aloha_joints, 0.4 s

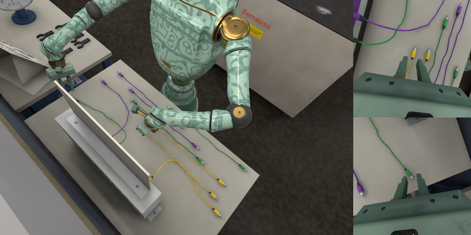R joints 49 37 -44 71 97 -86 -42, 566 -263 76, 20 39 -90, 98 -15 15, 25. L joints 69 47 -89 101 103 -66 -17, 442 147 84, 3 -41 -91, -100 -9 1, 24. Torso joints 423. Base. Camera 721 507 982, -41 -28 -87, -68 73 9
[1.207, 0.816, -1.546, 1.756, 1.794, -1.156, -0.290, 0.22, 0.857, 0.651, -0.770, 1.236, 1.690, -1.508, -0.725, 0.22, 0.423, 0.000, 0.000, 0.000]

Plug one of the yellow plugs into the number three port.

[1.150, 0.750, -1.552, 1.678, 1.786, -1.139, -0.418, 0.22, 0.857, 0.652, -0.770, 1.235, 1.691, -1.507, -0.727, 0.22, 0.423, 0.000, 0.000, 0.000]
